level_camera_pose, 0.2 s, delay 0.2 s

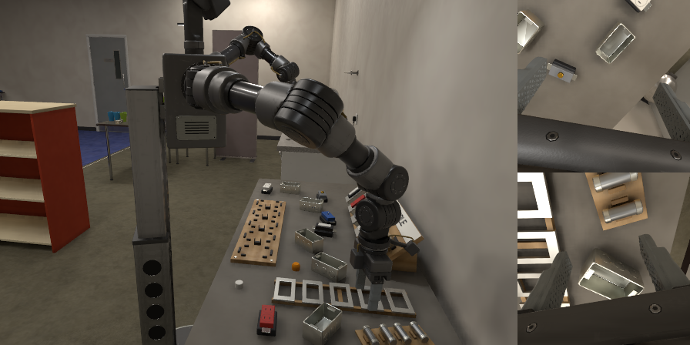R 267 507 705, -1 100 0, 8 0 -100, 70. L 151 300 1665, 0 100 0, -21 0 98, 110. Base. Camera 619, 1 29 96, 100 -2 0
R567627426499600500508500400070 L538575666500600500479500598110 B500500500

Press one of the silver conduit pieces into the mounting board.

R570639419500600500513500401070
